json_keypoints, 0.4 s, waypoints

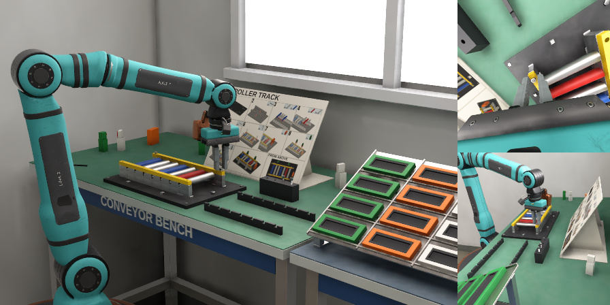R 514 -24 902, 1 0 -100, -100 2 -1, 17. Base. Camera -496 -1936 1508, 46 85 -25, 88 -48 -1
{"arm": {"points": [513.5, -23.4, 1021.5, 532.9, -24.1, 901.6, 495.5, -23.3, 901.4]}, "base": [0.0, 0.0, 0.000]}

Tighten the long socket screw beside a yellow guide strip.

{"arm": {"points": [514.4, -23.7, 1021.6, 524.8, -7.5, 901.7, 504.6, -39.1, 901.5]}}
